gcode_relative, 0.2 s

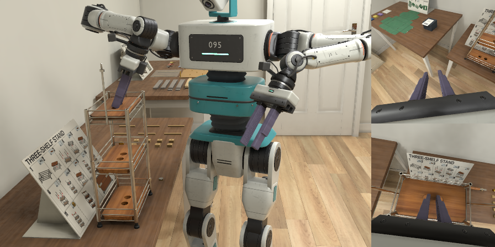R 446 -221 389, 13 -40 -91, -94 -34 1, 18. L 472 233 321, 57 -29 -77, -46 -89 0, 32. Base. Camera 1500 557 729, -85 -43 -31, -44 90 -4

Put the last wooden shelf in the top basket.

T1 G91 G1 X0.0 Y0.0 Z-4.4 A0.0 B0.0 C0.0 S12.8
